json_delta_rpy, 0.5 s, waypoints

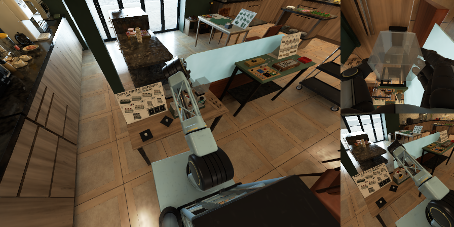R 936 -318 120, 5 -43 -90, 99 11 0, 96, tips 0 -63 176, 30 58 178, 0 56 178, -30 56 178. Base. Camera 11 181 938, 57 -18 -80, -30 -96 0

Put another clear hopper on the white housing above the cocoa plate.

{"arm": {"position": {"x": -0.3, "y": 0.1, "z": 0.0}, "grip": 0.50, "thumb": {"thumb_x": 0.0, "thumb_y": 26.4, "thumb_z": -2.1}, "index": {"index_x": 0.0, "index_y": -14.0, "index_z": -1.0}, "middle": {"middle_x": 0.0, "middle_y": -13.6, "middle_z": -1.2}, "ring": {"ring_x": 0.0, "ring_y": -14.0, "ring_z": -1.0}}}
